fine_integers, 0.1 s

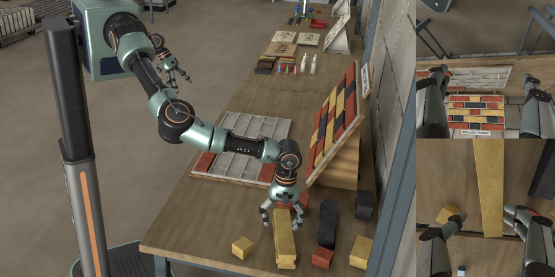R 375 -678 955, 0 0 -100, 87 -49 0, 65, tips 0 -42 146, 12 40 147, -12 40 146. L 421 268 1034, 36 -39 -85, 74 67 0, 126, tips 0 75 145, 12 -74 147, -12 -74 147. Base. Camera -233 -1518 1791, 35 80 -48, 92 -40 0
37521,-67829,95452,27085,15895,23,6538,0,-4204,14579,1152,4046,14655,-1151,4041,14648,42077,26781,103447,10622,23871,-3036,12610,0,7514,14544,1151,-7406,14654,-1152,-7406,14654,0,0,0

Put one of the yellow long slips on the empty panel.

37554,-67724,95524,27072,15886,2,6594,0,-4234,14581,1151,4082,14657,-1152,4076,14650,42125,26908,103384,10623,23877,-3056,12610,0,7516,14544,1151,-7410,14652,-1151,-7410,14652,-361,-752,148
